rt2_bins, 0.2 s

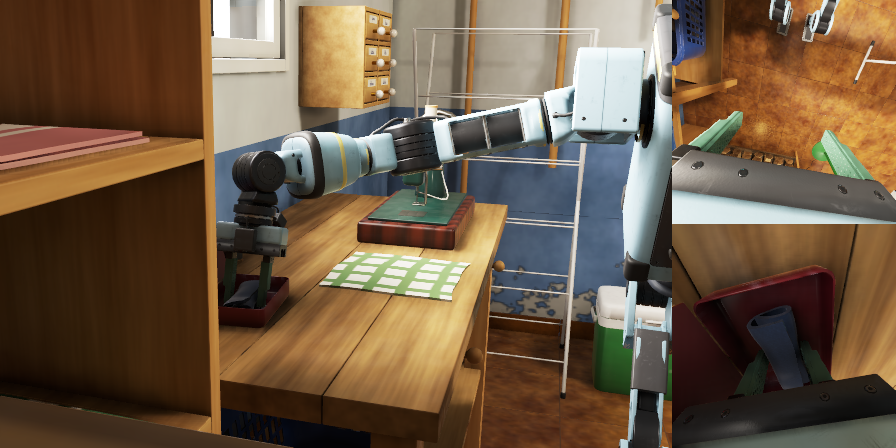R 397 -789 19, 28 -1 -96, -10 99 -4, 45. L 432 -14 260, 0 0 -100, 0 100 0, 110. Camera 1416 -333 405, -93 -28 -23, -29 96 1

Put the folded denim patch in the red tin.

0 129 128 129 128 128 128 135 128 128 128 128 128 128 0
